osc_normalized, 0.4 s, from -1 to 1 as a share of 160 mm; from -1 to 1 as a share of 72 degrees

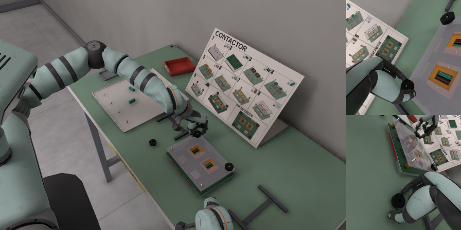R 476 -239 873, 0 0 -100, 70 71 0, 26, tips 13 13 104, 13 66 106, 6 36 62. L 614 19 918, -1 0 -100, -96 27 1, 11, tips 14 -24 104, 13 -57 105, 5 -37 54. Base. Camera 211 -488 1647, 36 61 -70, 86 -51 0

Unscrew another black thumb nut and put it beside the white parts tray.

[0.000, 0.000, 0.000, 0.000, 0.000, 0.000, 0.36, 0.000, 0.000, 0.000, 0.000, 0.000, 0.000, 0.000, 0.000, 0.000, 0.007, -0.001, 0.001, -0.006, -0.006, 0.616, 1.00, 0.000, 0.000, 0.000, 0.000, 0.000, 0.000, 0.000, -0.006, -0.006, 0.000, 0.000, 0.000]
